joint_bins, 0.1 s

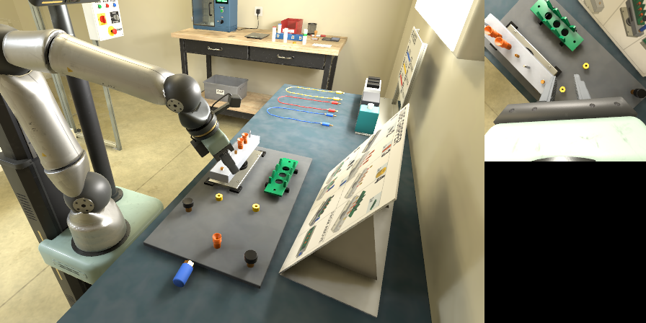R joints -34 -15 -21 120 15 52 136, 408 126 126, 31 36 -88, 76 -65 0, 34. Torso joints 318. Camera 662 -438 529, -31 78 -54, 92 38 2

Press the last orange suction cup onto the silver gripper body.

129 128 119 129 127 126 127 78 128
